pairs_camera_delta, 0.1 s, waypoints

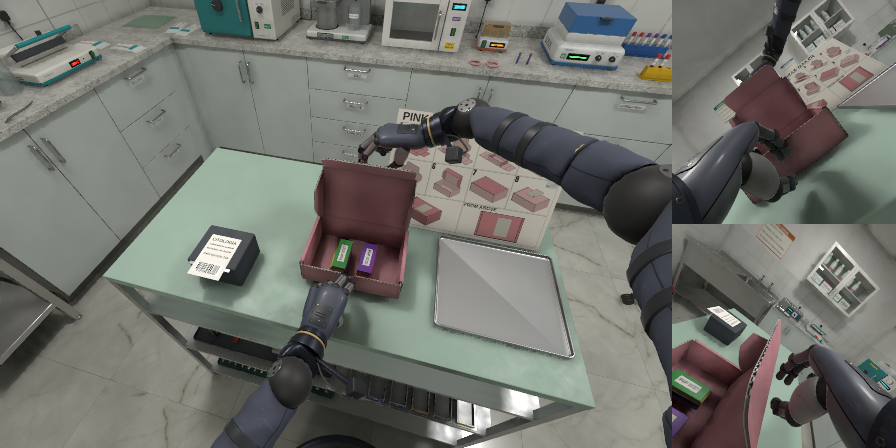R 87 -125 694, -36 54 76, -90 -41 -14, 26, tips 15 26 124, 24 67 125, 6 68 125, -10 40 66, -22 39 59. L 19 158 657, 25 3 97, -28 96 5, 26, tips 15 -26 124, 23 -66 125, 7 -67 125, -10 -40 66, -22 -40 60. Base. Head 0 49. Camera 1516, 0 -66 -75

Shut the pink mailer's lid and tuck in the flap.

R: position x=-4 y=+9 z=-8 rotation rx=+0.0 ry=+0.0 rz=+0.1 grip=-7 thumb thumb_x=+0 thumb_y=+4 thumb_z=+0 index index_x=+0 index_y=-3 index_z=+0 middle middle_x=+0 middle_y=-4 middle_z=+0 ring ring_x=+0 ring_y=+0 ring_z=+0 little little_x=+1 little_y=+0 little_z=-2 | L: position x=+2 y=-3 z=+8 rotation rx=-0.2 ry=+0.0 rz=+0.1 grip=-8 thumb thumb_x=+0 thumb_y=-5 thumb_z=+0 index index_x=+0 index_y=+3 index_z=+1 middle middle_x=+0 middle_y=+5 middle_z=+0 ring ring_x=+0 ring_y=+0 ring_z=-1 little little_x=+0 little_y=+0 little_z=+0 | base forward=+0 left=+0 turn_left=+0.0 | head pan=+0.1 tilt=-0.1
